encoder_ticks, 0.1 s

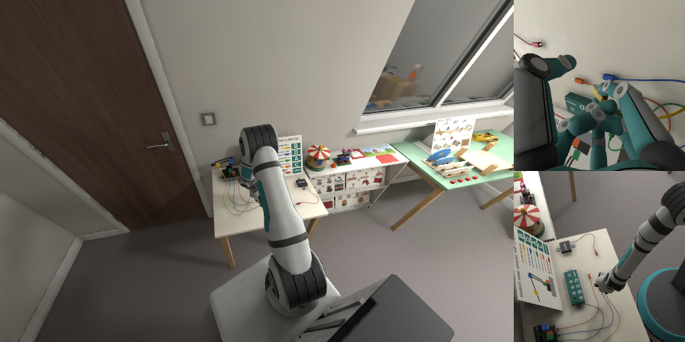R joints 14 52 105 -54 33 16, 526 -226 89, -7 -43 -90, 94 28 -21, 47, tips 0 -61 146, 10 -6 147, -12 -18 92, -9 8 147, 14 5 119. Torso joints 737. Base. Camera 12 144 965, 60 -37 -71, -52 -86 0
2204,2635,3245,1435,2420,2224,47,0,-61,146,10,-6,147,-12,-18,92,-9,8,147,14,5,119,737,0,0,2048

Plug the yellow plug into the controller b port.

2240,2628,3225,1515,2372,2151,32,0,-61,146,-3,2,138,-12,-17,94,3,-2,138,16,6,115,737,0,0,2048
